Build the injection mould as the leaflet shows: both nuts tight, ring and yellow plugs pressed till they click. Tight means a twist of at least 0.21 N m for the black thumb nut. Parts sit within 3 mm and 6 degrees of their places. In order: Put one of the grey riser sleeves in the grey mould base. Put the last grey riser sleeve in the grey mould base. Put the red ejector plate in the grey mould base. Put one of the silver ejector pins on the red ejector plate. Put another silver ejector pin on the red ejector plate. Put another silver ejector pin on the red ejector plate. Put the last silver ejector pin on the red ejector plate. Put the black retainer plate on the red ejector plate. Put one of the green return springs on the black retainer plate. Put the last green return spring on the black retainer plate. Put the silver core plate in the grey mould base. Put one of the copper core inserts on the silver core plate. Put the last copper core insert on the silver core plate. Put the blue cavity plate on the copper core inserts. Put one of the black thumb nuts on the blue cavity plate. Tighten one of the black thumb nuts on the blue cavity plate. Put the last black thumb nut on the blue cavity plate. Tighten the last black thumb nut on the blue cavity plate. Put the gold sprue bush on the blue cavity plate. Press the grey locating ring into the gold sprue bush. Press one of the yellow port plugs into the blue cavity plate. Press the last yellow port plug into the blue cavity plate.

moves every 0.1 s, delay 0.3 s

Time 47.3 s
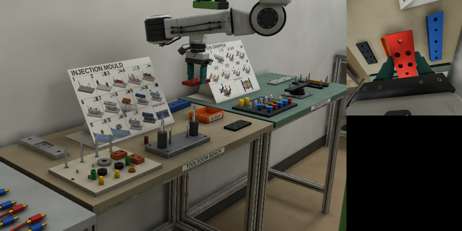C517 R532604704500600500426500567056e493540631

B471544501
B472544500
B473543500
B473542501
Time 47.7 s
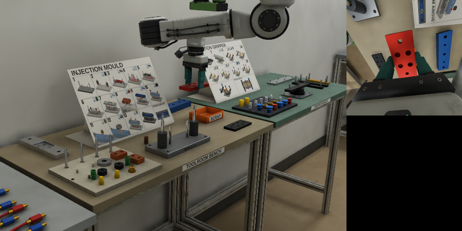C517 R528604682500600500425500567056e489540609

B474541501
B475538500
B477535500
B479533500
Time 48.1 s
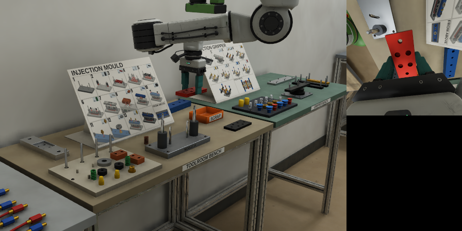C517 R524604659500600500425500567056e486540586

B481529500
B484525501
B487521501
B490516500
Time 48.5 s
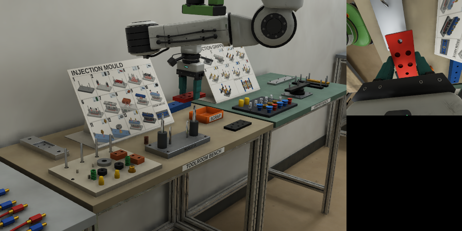C517 R521604640500600500425500567056e483540567

B493511500
B496506500
hold
hold
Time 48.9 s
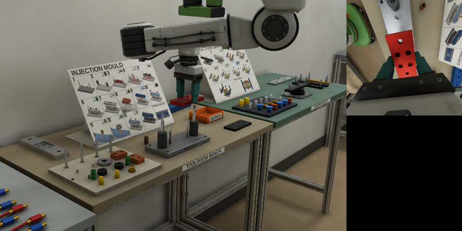C517 R519604628500600500425500566056e481540556

R494500492
R487503484
R484507481
R486513482
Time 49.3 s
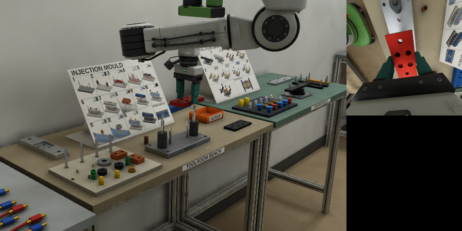C517 R519604627500600500425500566056e481540554

R491522488
R496529495e502514495
R499528498e503513499
R500520499e502510499
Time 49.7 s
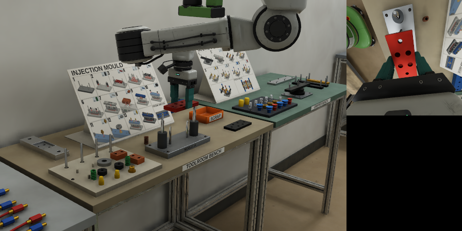C517 R513607619500600500425500566056e479542545

R500510500e501505500
hold
hold
hold
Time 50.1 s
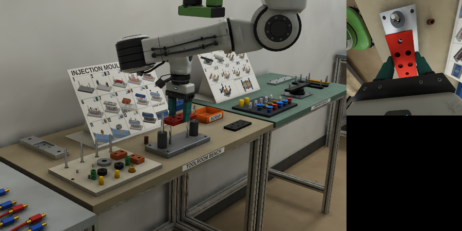C517 R512619618500600500425500566056e480548543

hold
hold
R500499499
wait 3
R501505500
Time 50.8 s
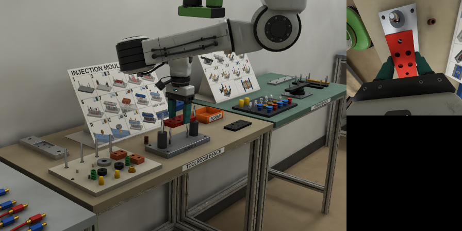C517 R512620618500600500425500566056e480548543

R501512500
R500516500
R500517500
R500523500
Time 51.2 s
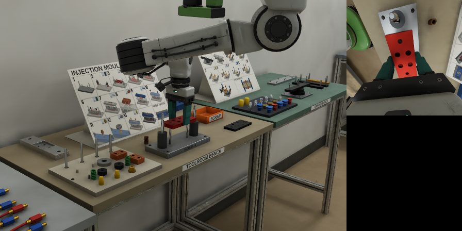C517 R512621618500600500425500566056e480549543

R500528500
R501525500
R500517499e503507501
R500507500e501501501
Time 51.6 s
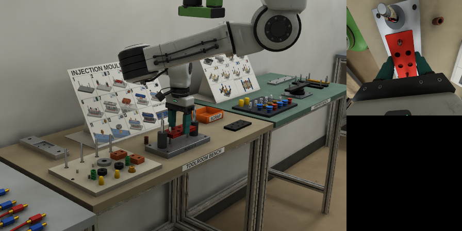C517 R512631618500600500425500566056e481554543

R500501500
hold
hold
R500500499500500500510
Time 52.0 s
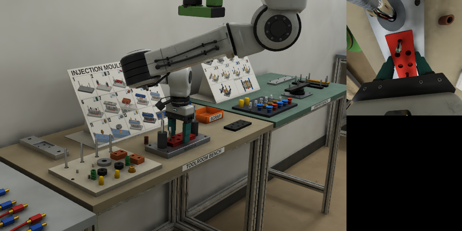C517 R512637618500600500425500566056e483558544

R500500499500500500509
hold
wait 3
R500494500
R500484500
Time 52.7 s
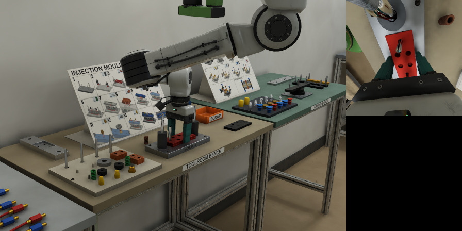C517 R512637618500600500425500566065e483558544

R499474501
R497467501
R486469503500500500461
R472479505e494483495
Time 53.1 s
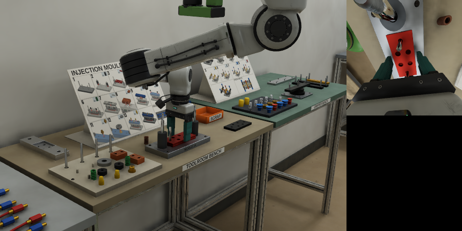C517 R512634618500600500425500566065e482557543

R458488505
R448492503
R443493497
R443493489
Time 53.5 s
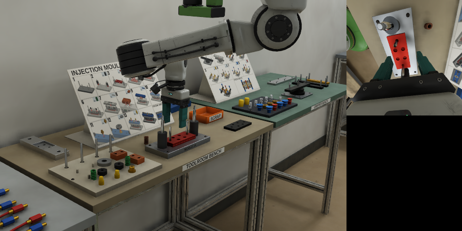C517 R506623619500600500425499566065e480550542

R445493481e496492479
R449493474500500500500e496491476
R453493467e497492471
R458493461e499495465
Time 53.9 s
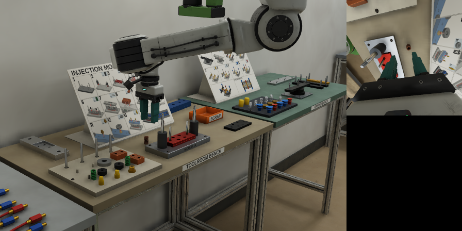C517 R482619618500600500425500567037e478547537

R465496460e500496468
R474500465e501498474
R484507476e502502482
R493515487
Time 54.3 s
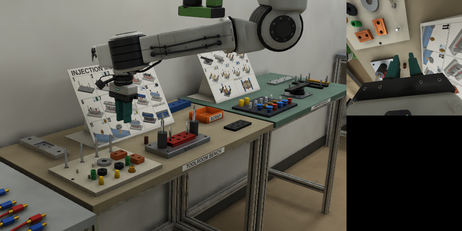C517 R462616604500600500425500567026e477544524

R498516495
hold
R500501500
hold
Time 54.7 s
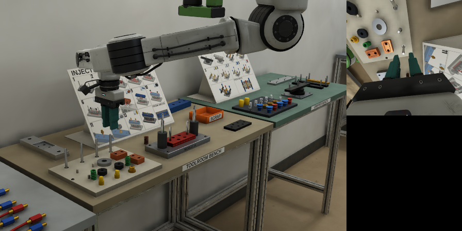C517 R454619594500600500425500567026e478545516

hold
R501504500
R501509500
R501515500
R500517500500500500474
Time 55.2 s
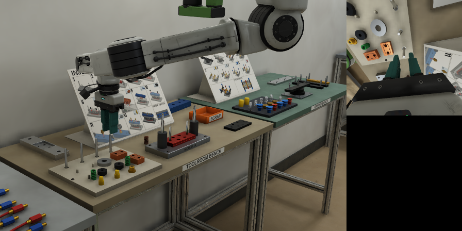C517 R453622593500600500425500567026e478546516

R500513499
R500506500
hold
hold
